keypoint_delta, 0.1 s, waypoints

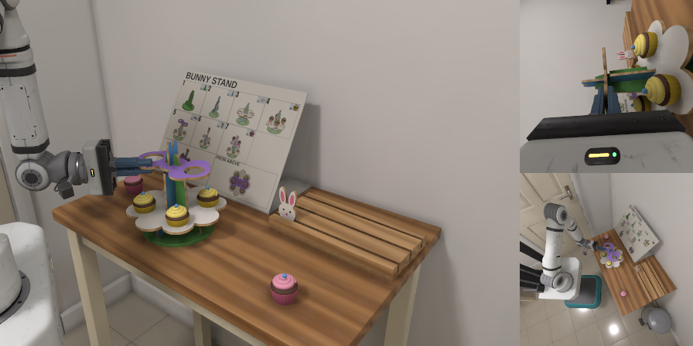R -240 398 887, 100 0 9, 0 100 0, 5. Base. Camera 553, 0 42 91, 100 0 0

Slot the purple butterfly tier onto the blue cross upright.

R500506501501506499501496498 B500500500
